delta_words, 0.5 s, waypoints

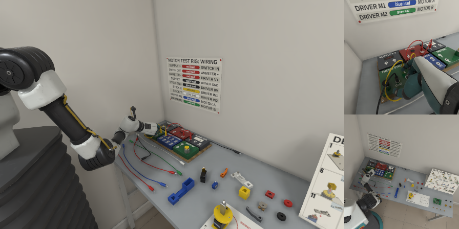R -162 522 935, -2 75 66, 100 -2 5, 39, tips 15 10 124, 15 84 125, 7 44 73, -10 40 65, -22 39 57. Base. Camera 580, -3 41 91, 100 7 0

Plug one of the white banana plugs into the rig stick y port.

R right 27 up 30 near 64 tipnear 10 ccw 9 tipright 12 open 1t500499500i500501500m499500502r500500501l501500502 B500500500
